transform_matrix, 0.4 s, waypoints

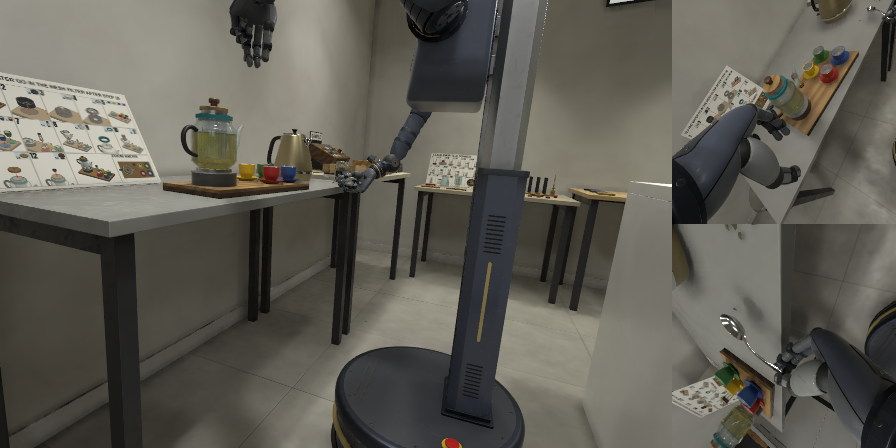R 413 -322 835, 63 77 13, 29 -8 -95, 0, tips 15 42 124, 24 55 125, 6 54 125, -10 42 56, -22 42 51. L 398 314 1113, -1 0 -100, -80 60 1, 47, tips 15 -16 125, 23 -77 125, 6 -77 126, -10 -40 66, -21 -39 59. Base. Camera -29 1023 931, 31 -93 -19, -94 -33 7
right matrix: 0.721 0.288 0.629 0.413 -0.638 -0.076 0.766 -0.322 0.269 -0.954 0.129 0.835; gripper: 0.000; thumb: 0.015 0.042 0.124; index: 0.024 0.055 0.125; middle: 0.006 0.054 0.125; ring: -0.010 0.042 0.056; little: -0.022 0.042 0.051
left matrix: -0.601 -0.799 -0.010 0.398 -0.799 0.601 0.004 0.314 0.003 0.011 -1.000 1.113; gripper: 0.047; thumb: 0.015 -0.016 0.125; index: 0.023 -0.077 0.125; middle: 0.006 -0.077 0.126; ring: -0.010 -0.040 0.066; little: -0.021 -0.039 0.059
base: 0.000 0.000 0.000

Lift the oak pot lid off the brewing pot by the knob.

right matrix: 0.596 0.225 0.771 0.421 -0.800 0.082 0.594 -0.337 0.071 -0.971 0.229 0.882; thumb: 0.016 0.050 0.122; index: 0.023 0.051 0.124; middle: 0.006 0.051 0.123; ring: -0.011 0.042 0.057; little: -0.021 0.042 0.051
left matrix: -0.618 -0.786 0.000 0.481 -0.786 0.618 -0.004 0.256 0.003 -0.003 -1.000 1.114; index: 0.023 -0.078 0.126; middle: 0.006 -0.077 0.125; ring: -0.010 -0.040 0.065; little: -0.022 -0.040 0.059
